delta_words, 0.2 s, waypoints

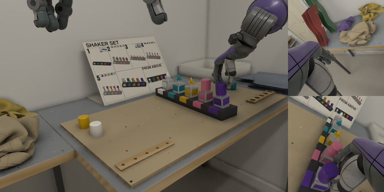R 262 202 726, 0 100 -1, -36 1 93, 19, tips 14 29 123, 24 68 126, 6 59 122, -10 43 56. L -42 -14 259, 0 100 0, 98 0 -20, 96, tips 15 12 123, 21 -106 124, 4 -106 125, -13 -107 122. Base. Camera 318, -2 30 95, 100 5 0

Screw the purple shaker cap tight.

R left 2 tipaway 0 close 15t503503499i499497499m500500500r500500500 L left 1 B500500500
